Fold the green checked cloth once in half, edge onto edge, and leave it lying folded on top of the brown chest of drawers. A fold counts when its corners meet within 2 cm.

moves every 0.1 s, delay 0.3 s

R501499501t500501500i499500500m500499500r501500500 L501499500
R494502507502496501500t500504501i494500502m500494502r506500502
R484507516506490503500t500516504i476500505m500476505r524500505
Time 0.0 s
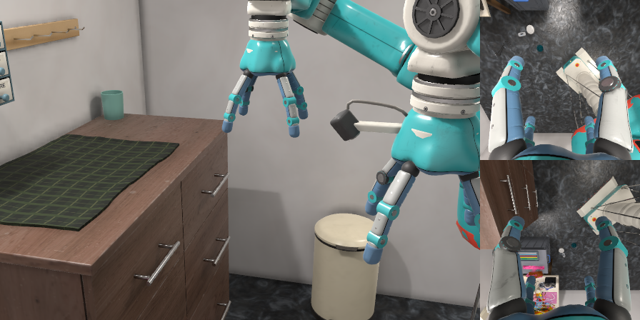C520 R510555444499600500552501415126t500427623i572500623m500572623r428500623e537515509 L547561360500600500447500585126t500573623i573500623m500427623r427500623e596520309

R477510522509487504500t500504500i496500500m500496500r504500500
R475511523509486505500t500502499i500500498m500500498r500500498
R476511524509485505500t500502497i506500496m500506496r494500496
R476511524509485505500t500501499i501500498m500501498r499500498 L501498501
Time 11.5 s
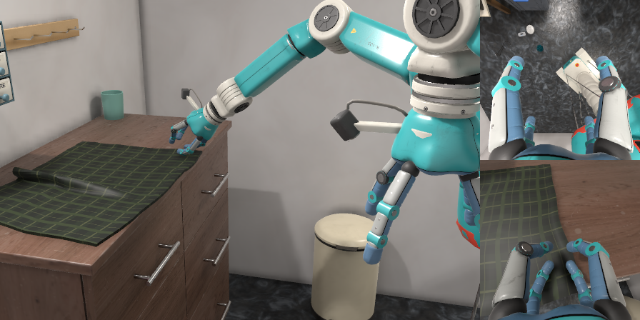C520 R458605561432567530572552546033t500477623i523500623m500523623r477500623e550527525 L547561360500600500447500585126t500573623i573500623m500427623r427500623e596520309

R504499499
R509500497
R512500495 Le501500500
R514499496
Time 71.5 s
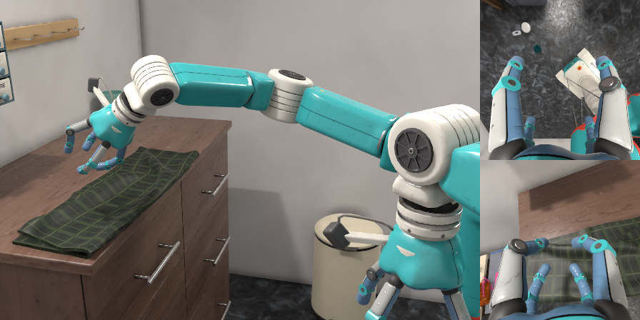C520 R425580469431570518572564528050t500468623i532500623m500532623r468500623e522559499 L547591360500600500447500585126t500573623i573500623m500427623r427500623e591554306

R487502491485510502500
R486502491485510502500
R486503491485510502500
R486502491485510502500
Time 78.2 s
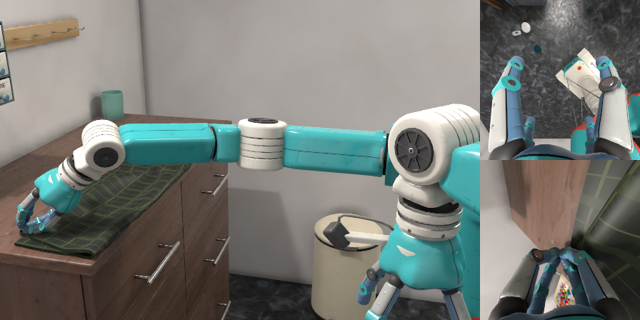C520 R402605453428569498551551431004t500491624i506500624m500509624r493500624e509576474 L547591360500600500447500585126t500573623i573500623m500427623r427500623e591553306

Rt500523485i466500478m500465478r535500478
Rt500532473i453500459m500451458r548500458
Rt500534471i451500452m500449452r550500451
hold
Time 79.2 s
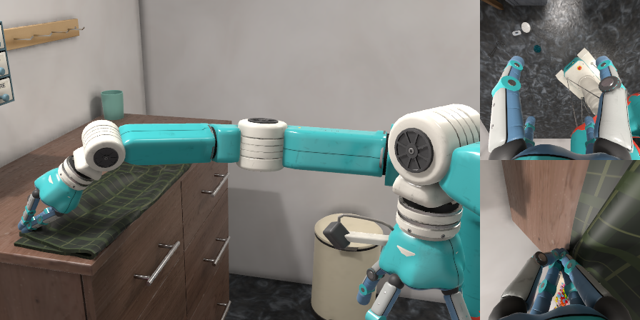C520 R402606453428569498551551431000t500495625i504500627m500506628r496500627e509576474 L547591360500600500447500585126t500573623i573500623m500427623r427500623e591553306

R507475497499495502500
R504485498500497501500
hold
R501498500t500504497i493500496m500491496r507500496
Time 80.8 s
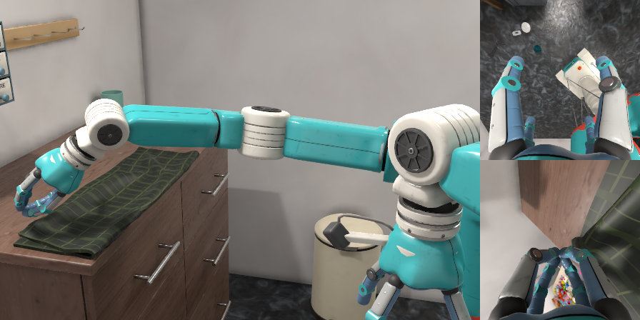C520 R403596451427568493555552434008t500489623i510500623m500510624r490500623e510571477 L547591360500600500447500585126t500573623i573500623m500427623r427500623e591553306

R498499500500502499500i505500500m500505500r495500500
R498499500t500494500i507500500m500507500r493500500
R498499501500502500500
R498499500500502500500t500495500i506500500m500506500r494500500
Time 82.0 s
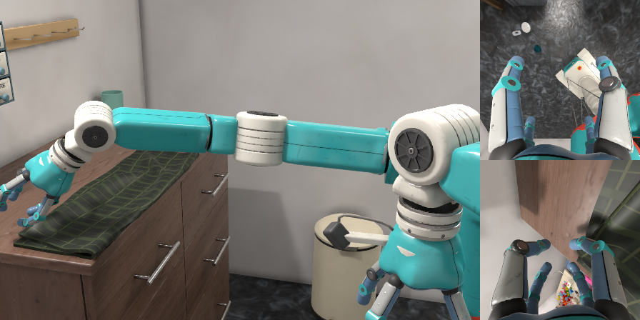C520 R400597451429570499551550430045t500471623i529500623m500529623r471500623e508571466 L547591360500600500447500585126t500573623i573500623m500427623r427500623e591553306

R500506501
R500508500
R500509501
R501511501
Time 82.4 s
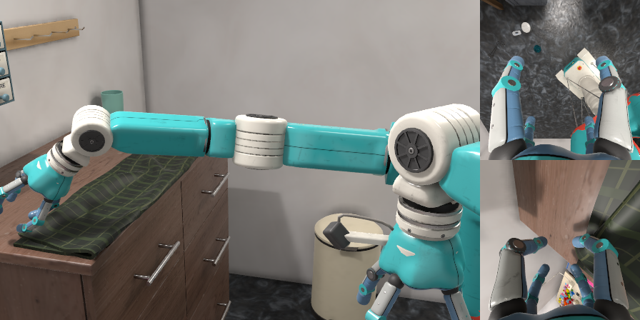C520 R399599451429570500549550429055t500465623i534500623m500534623r466500623e508571463 L547591360500600500447500585126t500573623i573500623m500427623r427500623e591553306

R501510501
R501506501
Rm500501500
Ri502500501
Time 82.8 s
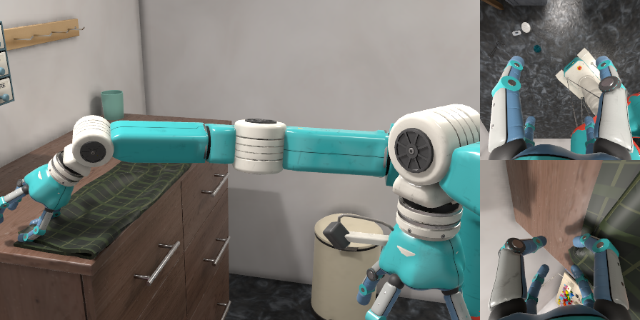C520 R399603451429570500549550429057t500465623i534500623m500535623r465500623e508573464 L547591360500600500447500585126t500573623i573500623m500427623r427500623e591553306

Ri503500501
R500503500500500499500m500503500
R499501499503498500500i504500501
R499499499505495500500m500504501
R499497499506493501500i504500501
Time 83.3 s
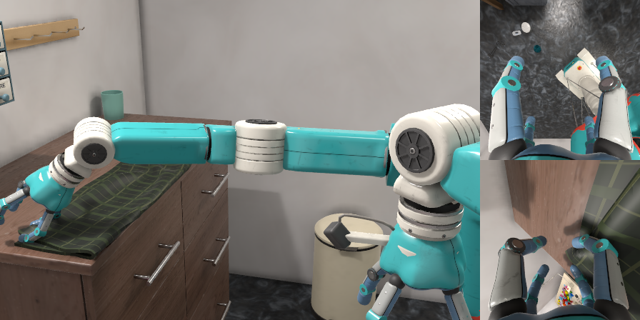C520 R399604451429570500549551429055t500465623i533500623m500533623r465500623e508574464 L547591360500600500447500585126t500573623i573500623m500427623r427500623e591553305

R499497499506494501500t500503500i499500500m500500501r502500500
R500498499504496501500t500506499i490500498m500491498r510500498
R501499498t500502500i496500500m500497500r503500500
R502500499t500503500i494500499m500495499r505500499
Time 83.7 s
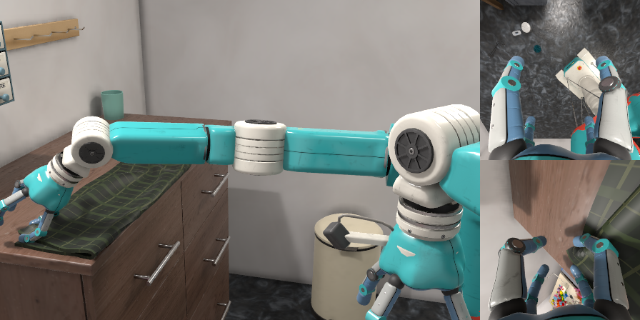C520 R398603450429570500553555435056t500465623i535500623m500534623r465500623e507573462 L547591360500600500447500585126t500573623i573500623m500427623r427500623e591553305

R502500498t500512497i483500495m500484495r516500495
R502500498t500504501i496500501m500498501r503500501
R502500498t500503501i497500501m500498502r502500502
R503500499t500499501i501500501m500502502r498500502
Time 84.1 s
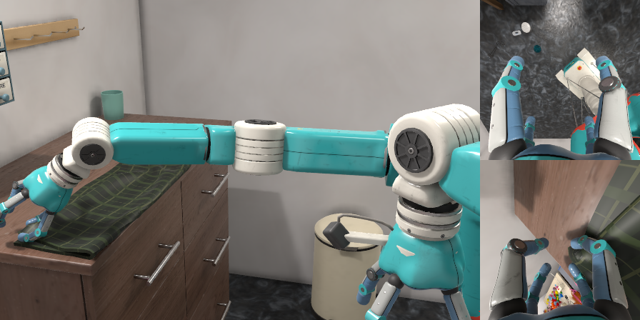C520 R398603450428570500555557439048t500468623i531500623m500529622r470500622e508574464 L547591360500600500447500585126t500573623i573500623m500427623r427500623e591553306

Rt500510496i487500494m500487495r513500495
R502500499t500502499i498500499m500498499r503500499
R502500498t500509497i488500495m500488495r513500495
R503500498t500498502i504500503m500503503r497500503
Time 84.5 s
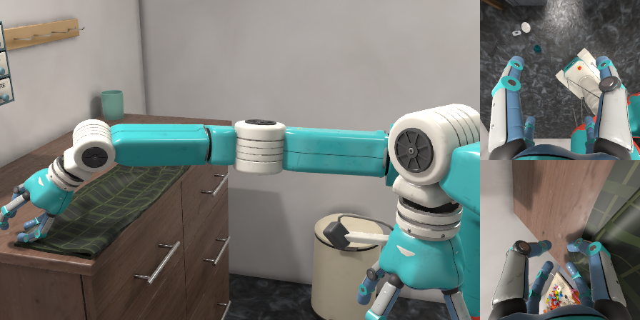C520 R399604449428569500555557439036t500474623i524500623m500524623r476500623e508574465 L547591360500600500447500585126t500573623i573500623m500427623r427500623e591553306

R503500498t500500502i501500503m500501503r499500503
R503500498t500500503i503500504m500502504r498500504
R502500499t500502501i499500501m500498501r502500501
R502501499t500504500i497500500m500496500r505500500
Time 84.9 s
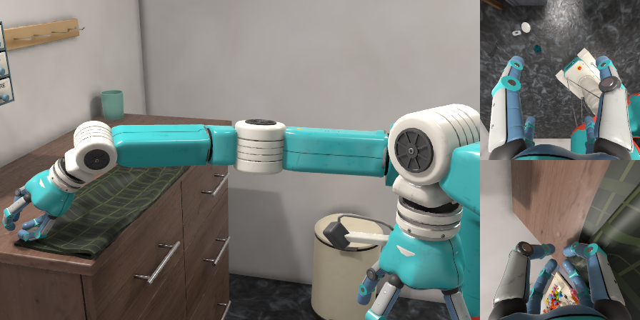C520 R400605448428569501555557439020t500481621i515500619m500515620r485500620e508575467 L547591360500600500447500585126t500573623i573500623m500427623r427500623e591553306

R502501498t500505500i496500500m500495500r506500500
R502501498t500505500r505500500
R502500498t500505500i496500500m500496500r506500499
R502500498t500505500i496500500m500496500r504500499
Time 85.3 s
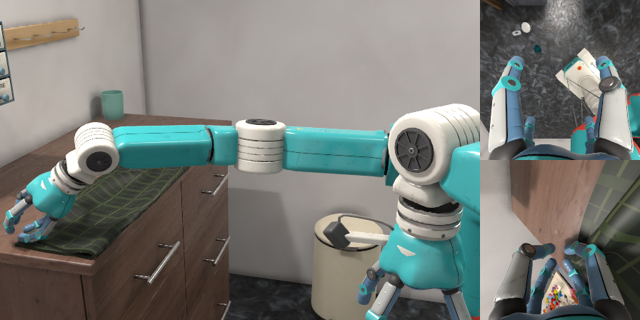C520 R401605447428570500555557439021t500481623i517500623m500515623r484500623e508575468 L547591360500600500447500585126t500573623i573500623m500427623r427500623e591553306

R502499499t500505500i496500500m500495500r505500500
R501498499t500505500i496500500m500495500r504500500
R501498499t500505500i495500500m500494500r504500500
Rt500505500i495500500m500493499r506500500
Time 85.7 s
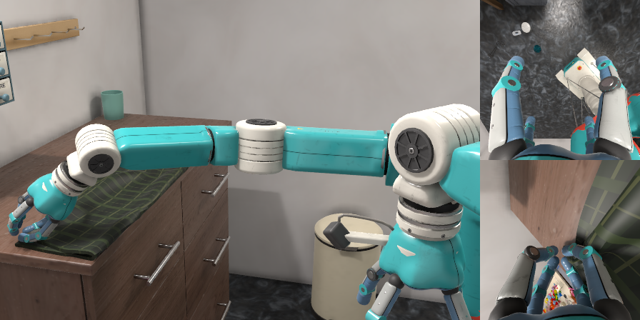C520 R401606447428570501555557439010t500488623i513500623m500511623r490500623e508575469 L547591360500600500447500585126t500573623i573500623m500427623r427500623e591553306

Rt500506500i494500500m500491501r507500502
Rt500506499i492500499m500490500r508500501
Rt500508499i490500500m500489499r509500499
Rt500508498i489500499
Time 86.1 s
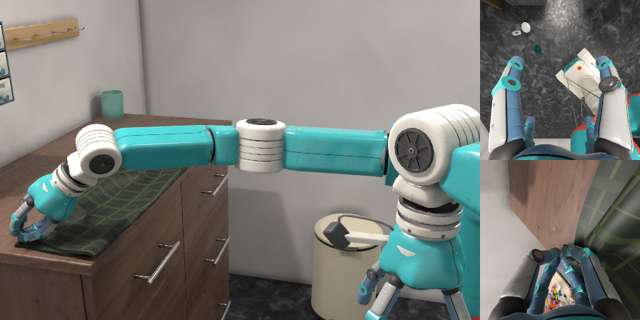C520 R402605446428570501555557439004t500492624i512500624m500509625r493500624e508575469 L547591360500600500447500585126t500573623i573500623m500427623r427500623e591553306

Rt500509495i485500494m500484493r515500494
Rt500520487i473500480m500469481r532500481
Rt500530477i461500464m500456464r546500463
Rt500534470i457500453m500450451r551500450
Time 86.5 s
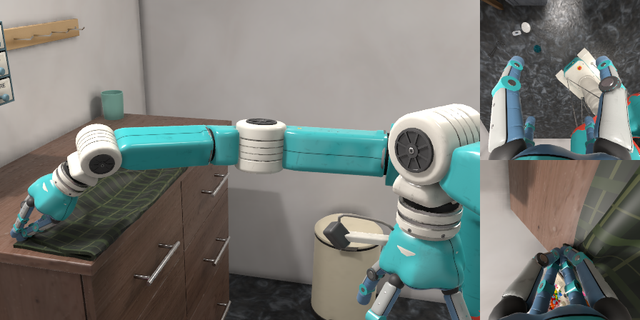C520 R402605446428570500555557439000t500494626i508500627m500506628r493500628e508575469 L547591360500600500447500585126t500573623i573500623m500427623r427500623e591553306

Rt500533471i457500455m500451451r551500450
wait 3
Rt500532472
hold
hold
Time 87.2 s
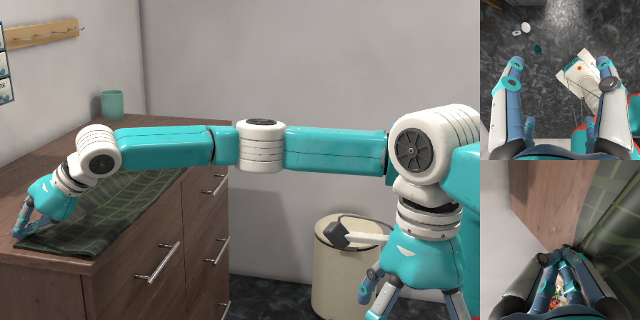C520 R402606446428570500555557439000t500496624i506500626m500504627r495500628e508575469 L547591360500600500447500585126t500573623i573500623m500427623r427500623e591553306

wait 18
R503489501499499500500
R506479501498498501500
R507474502497498502500
R506478502497498502500
R504486501
hold
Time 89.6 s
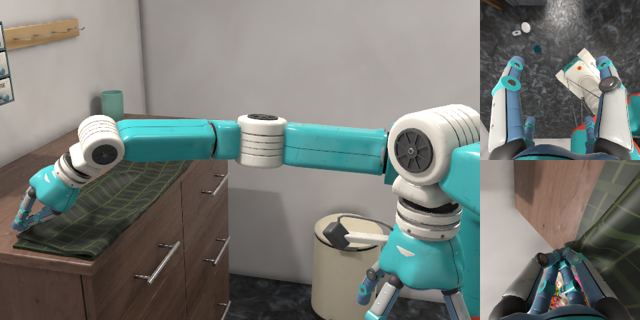C520 R403600446428569498556557439000t500496624i506500626m500504627r495500628e509574472 L547591360500600500447500585126t500573623i573500623m500427623r427500623e591553306

Rt500501499i497500498m500497498r505500498
Rt500500499i498500498m500500496r502500496
Rr502500496
Rt500503497i494500496m500496494r505500494
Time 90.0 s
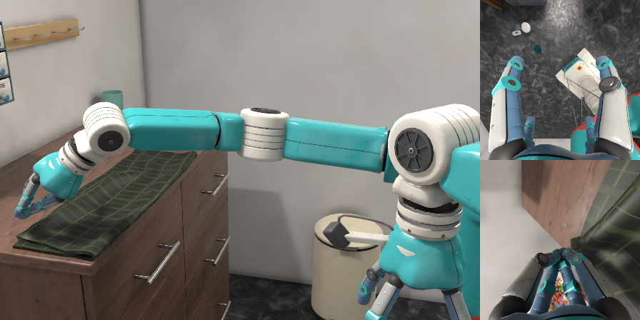C520 R404596447427568496556556439000t500496624i506500626m500504627r494500628e510572476 L547591360500600500447500585126t500573623i573500623m500427623r427500623e591553306

Rt500504497i493500496m500494495r506500494
Rt500505497i491500496m500492496r508500495
R500498500500499500500t500505497i491500495m500492496r509500495
R500497501499498500500t500503498i494500496m500495497r506500496
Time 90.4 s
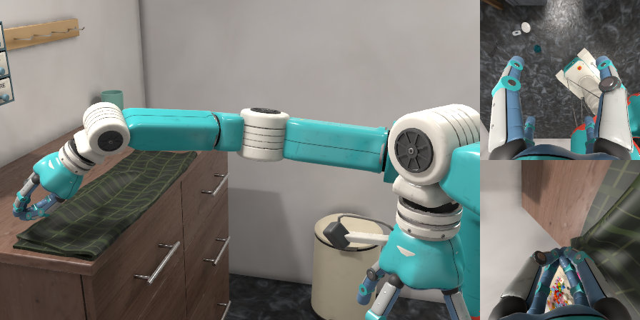C520 R404596447427568496556556439000t500494624i508500625m500507625r492500626e510572476 L547591360500600500447500585126t500573623i573500623m500427623r427500623e591553306

R500497503498497500500t500499499i499500498m500500498r501500498
R500497505498496500500t500492500i506500499m500507499r494500499
R500497504498496499500t500495499i503500499m500504499r497500499
R501497503498496499500t500491500i508500499m500509500r492500499
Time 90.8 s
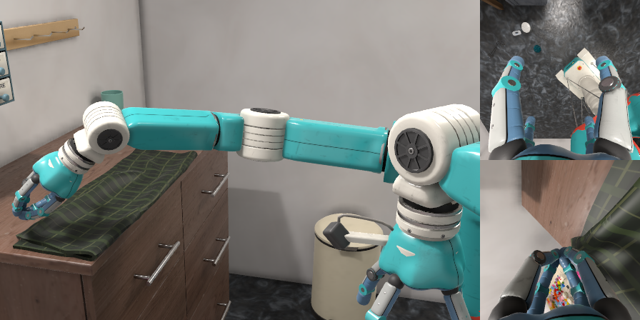C520 R404596447427568493557555439000t500494623i508500625m500507624r492500625e510572476 L547591360500600500447500585126t500573623i573500623m500427623r427500623e591553306

R501497503498496499500t500496500i504500500m500505500r496500500
R500497505498496499500t500493500i508500500m500508500r492500500
R500497504498496499500t500496500i505500500m500505500r495500500
R500497503498496500500t500493500i507500500m500507500r493500500
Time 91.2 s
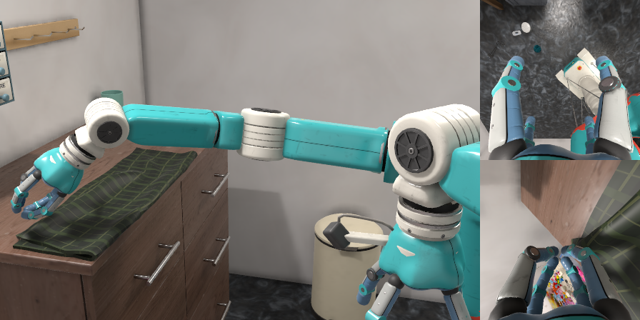C520 R404595448428569487561553442013t500486623i513500623m500513623r487500623e510572477 L547591360500600500447500585126t500573623i573500623m500427623r427500623e591553306

R500497503498496500500t500496500i504500500r496500500
R500497504498496499500t500494500i506500500m500506500r494500500
R501497503498496499500r496500500
R501497503498496499500t500494501i506500500m500506501r494500500
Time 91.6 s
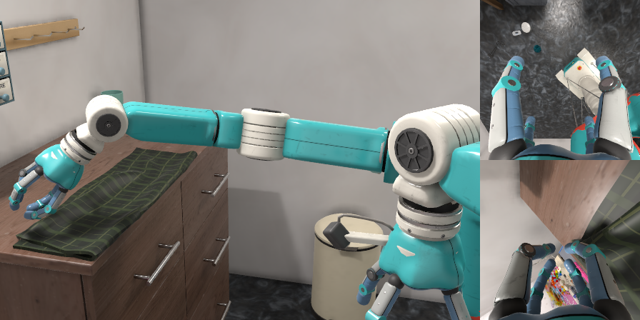C520 R404595449430569481565551444026t500480623i520500623m500519623r480500623e510572477 L547591360500600500447500585126t500573623i573500623m500427623r427500623e591553306

R500497504498496500500t500496500m500504500
R500497503498496500500t500494500i506500500m500506500r494500500
R500497504498496499500t500497500i504500500m500504500r496500500
R500498503498496499500t500494500i506500500m500507500r494500500
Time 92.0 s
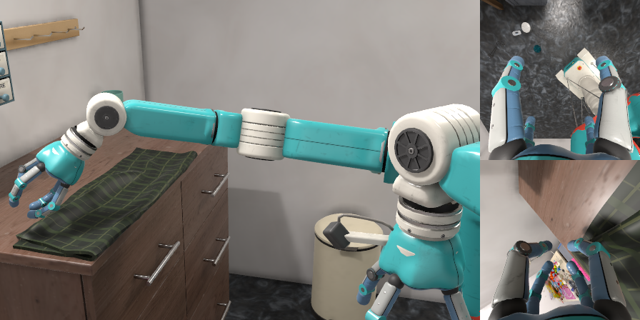C520 R404594450433569475570548447038t500474623i525500623m500525623r475500623e510572476 L547591360500600500447500585126t500573623i573500623m500427623r427500623e591553306

R501499503498496499500t500497500m500504500r496500500
R501501503498497499500t500495500i506500500m500506500r494500500
R501502502499498500500
R500505501500499500500t500497500
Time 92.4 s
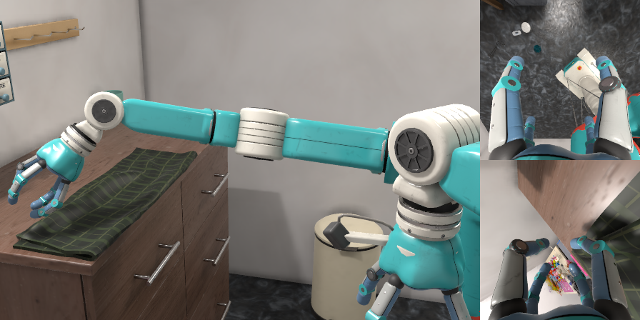C520 R403594451435569468573546450049t500469623i531500623m500531623r469500623e509571473 L547591360500600500447500585126t500573623i573500623m500427623r427500623e591553306

R500507502
R501509501
R501510501
R501511501 L501499501
